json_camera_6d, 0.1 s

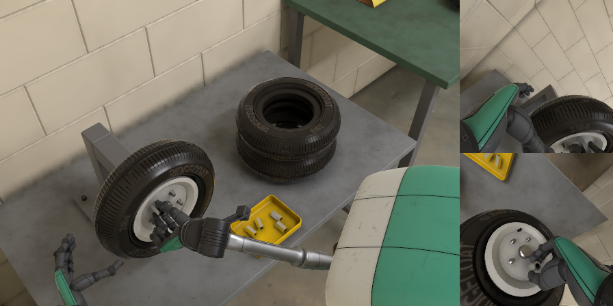R -155 128 1114, -65 -53 54, -9 76 64, 17, tips 15 30 124, 24 61 126, 6 63 125, -10 40 66, -21 39 59. L -294 211 1087, 48 -65 58, 87 33 -36, 96, tips 15 21 118, 21 -115 119, 4 -115 120, -13 -116 117, -28 -113 96. Base. Camera 1208, -4 -67 -74
{"right": {"position": [-0.155, 0.128, 1.114], "rotation": [0.752, -0.370, 0.546, -0.094, 0.760, 0.643], "gripper": 0.017, "thumb": [0.015, 0.030, 0.124], "index": [0.024, 0.061, 0.126], "middle": [0.006, 0.063, 0.125], "ring": [-0.010, 0.040, 0.066], "little": [-0.021, 0.039, 0.059]}, "left": {"position": [-0.294, 0.211, 1.087], "rotation": [-0.042, -0.683, -0.729, 0.874, 0.328, -0.358], "gripper": 0.096, "thumb": [0.015, 0.021, 0.118], "index": [0.021, -0.115, 0.119], "middle": [0.004, -0.115, 0.120], "ring": [-0.013, -0.116, 0.117], "little": [-0.028, -0.113, 0.096]}, "base": [0.000, 0.000, 0.000]}

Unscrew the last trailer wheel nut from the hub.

{"right": {"position": [-0.155, 0.129, 1.114], "rotation": [0.730, -0.274, 0.625, -0.193, 0.796, 0.574], "gripper": 0.010, "thumb": [0.015, 0.034, 0.124], "index": [0.024, 0.059, 0.125], "middle": [0.006, 0.059, 0.125], "ring": [-0.010, 0.040, 0.066], "little": [-0.021, 0.039, 0.059]}, "left": {"position": [-0.294, 0.211, 1.087], "rotation": [-0.042, -0.683, -0.729, 0.874, 0.328, -0.357], "gripper": 0.096, "thumb": [0.015, 0.020, 0.118], "index": [0.021, -0.114, 0.119], "middle": [0.004, -0.115, 0.120], "ring": [-0.013, -0.115, 0.117], "little": [-0.028, -0.112, 0.097]}, "base": [0.000, 0.000, 0.000]}
